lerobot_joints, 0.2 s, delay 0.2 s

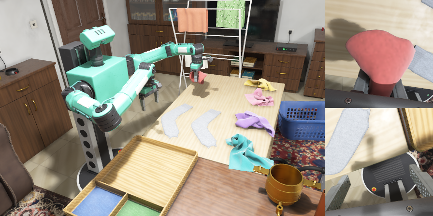R joints 98 26 -77 119 -75 100 -74, 419 -40 972, 0 0 -100, -19 -98 0, 100. L joints 93 71 -78 107 95 -104 37, 516 427 942, 0 0 -100, -1 -100 0, 25. Torso joints 487. Base. Camera 1090 -1082 1668, -43 75 -51, 89 46 -7
{"right_j1.pos": 98.3, "right_j2.pos": 26.4, "right_j3.pos": -76.8, "right_j4.pos": 119.0, "right_j5.pos": -74.9, "right_j6.pos": 100.4, "right_j7.pos": -74.2, "right_grip.pos": 91, "left_j1.pos": 93.0, "left_j2.pos": 70.8, "left_j3.pos": -77.7, "left_j4.pos": 107.3, "left_j5.pos": 95.2, "left_j6.pos": -104.2, "left_j7.pos": 36.8, "left_grip.pos": 23, "t1.pos": 486.7, "forward.pos": 0.0, "left.pos": 0.0, "turn_left.pos": 0.0}

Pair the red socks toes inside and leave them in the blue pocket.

{"right_j1.pos": 98.1, "right_j2.pos": 26.8, "right_j3.pos": -76.7, "right_j4.pos": 119.0, "right_j5.pos": -74.9, "right_j6.pos": 100.4, "right_j7.pos": -74.6, "right_grip.pos": 91, "left_j1.pos": 93.1, "left_j2.pos": 70.4, "left_j3.pos": -77.7, "left_j4.pos": 107.2, "left_j5.pos": 95.2, "left_j6.pos": -104.4, "left_j7.pos": 37.0, "left_grip.pos": 21, "t1.pos": 486.7, "forward.pos": -0.1, "left.pos": -8.0, "turn_left.pos": -0.2}
